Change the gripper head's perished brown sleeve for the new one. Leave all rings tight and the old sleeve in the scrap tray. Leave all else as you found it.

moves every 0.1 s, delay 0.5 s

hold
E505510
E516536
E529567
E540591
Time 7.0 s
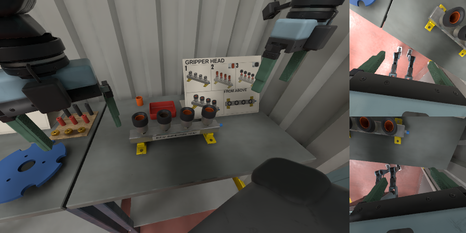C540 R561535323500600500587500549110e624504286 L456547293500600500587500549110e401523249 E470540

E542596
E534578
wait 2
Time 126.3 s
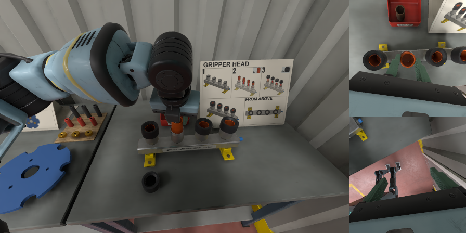C541 R605537270500600500599500488110e634506203 L503571325506593537599500483037e423531306 E507541

L500506499
L500505499
L500503500
L500502501
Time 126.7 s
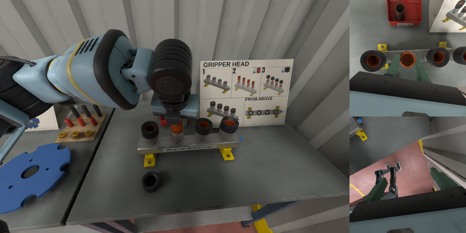C541 R605537270500600500599500488110e634506203 L503573325506593537599500483037e423532306 E507541

L500502501
L500502500
L499502500
L499502500
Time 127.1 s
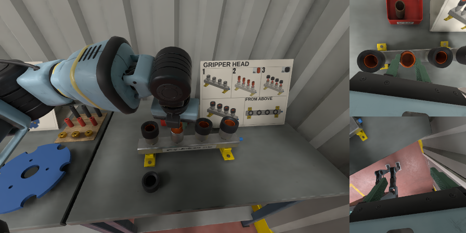C541 R605537270500600500599500488110e634506203 L503576324506593537598500483037e423533306 E507541

L500503500
L500503500
L500503500
L500502500
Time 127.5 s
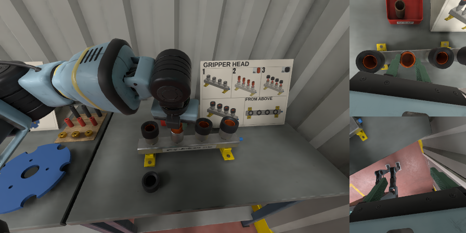C541 R605537270500600500599500488110e634506203 L503577325506593536599500483037e423534306 E507541

L500502500
L500503500
L500500500
hold
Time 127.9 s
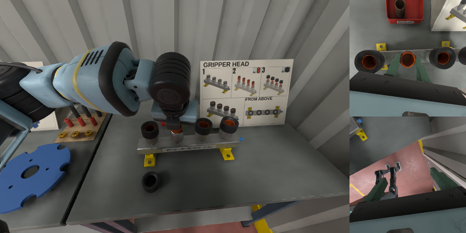C541 R605537271500600500599500488110e634506203 L503578324506593537598500483037e423535307 E507541

hold
hold
hold
hold
L500500500500500500514
L500500500500500500513
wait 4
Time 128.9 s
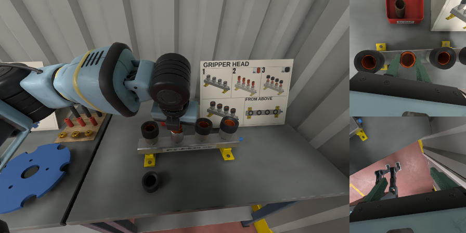C541 R605537270500600500599500488110e634506203 L503578324506593537598500483037e423535307 E507541

L499485497497500500504
L498472493494500500512
L494477486492500501500
L490490480490500502500
L487496477489500502500
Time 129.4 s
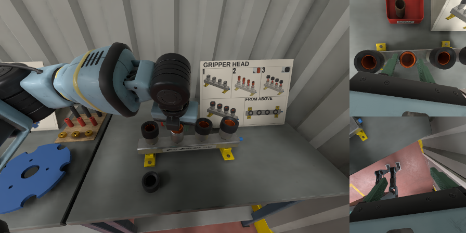C541 R605537270500600500599500488110e634506203 L503578324506593537598500483050e423535307 E507541

L485497476489500502508
L483501475490500502500
L480505473491500502500e484500496
L479507473492500502500e480493493
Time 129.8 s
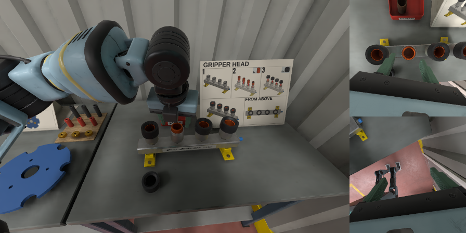C541 R605537270500600500599500488110e634506203 L501570320506596528599499483062e422531306 E507541

Re499501500 L479508474492500501504e479493493
L483516479494500501500
L487522483496500501500
L490520486497500500500
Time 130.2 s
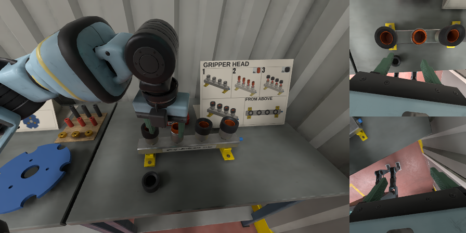C541 R605537270500600500599500488110e634506203 L494569309503599513598499483070e418532305 E507541

L490525487497500501500
L493527491
L497529495
L499530498e497514500
